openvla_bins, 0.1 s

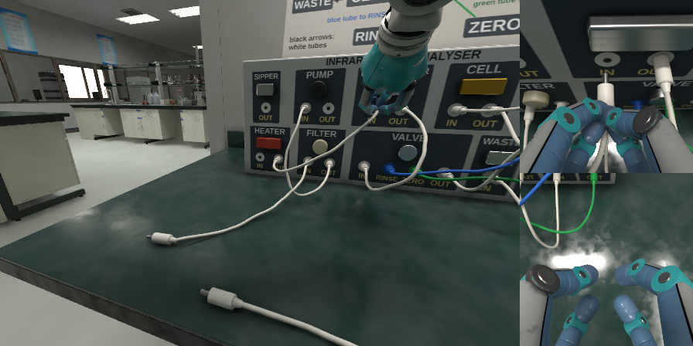R 469 -76 119, 19 60 78, 49 63 -60, 22, tips 0 -18 123, 18 0 123, 0 18 123, -18 0 123. L 216 -125 391, 26 36 90, 82 -58 -1, 0, tips 0 2 121, 6 0 124, 0 -10 123, -9 0 123. Base. Head 19 19. Camera 194, 0 -95 -33

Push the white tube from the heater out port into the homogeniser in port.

128 128 128 128 128 128 46 128 128 128 128 128 128 128 128 128 128 128 128 128 128 129 128 128 128 0 128 128 128 128 128 128 128 128 128 128 128 128 128 128 128 128 128
